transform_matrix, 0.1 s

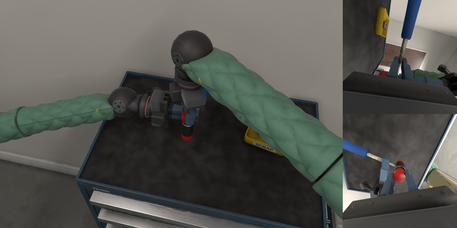R 681 -234 177, -1 0 -100, -82 -57 0, 29. L 728 -239 125, 14 -99 0, 1 0 100, 10. Camera 177 -386 817, 59 23 -77, 36 -93 0
right matrix: 0.570 -0.822 -0.005 0.681 -0.822 -0.570 0.002 -0.234 -0.005 0.003 -1.000 0.177; gripper: 0.029
left matrix: 0.990 0.010 0.140 0.728 0.140 -0.002 -0.990 -0.239 -0.010 1.000 -0.003 0.125; gripper: 0.010

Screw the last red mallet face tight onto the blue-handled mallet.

right matrix: 0.570 -0.822 -0.005 0.681 -0.822 -0.570 0.002 -0.235 -0.005 0.003 -1.000 0.176; gripper: 0.000
left matrix: 0.990 0.000 0.140 0.728 0.140 0.001 -0.990 -0.239 0.000 1.000 0.001 0.126; gripper: 0.000
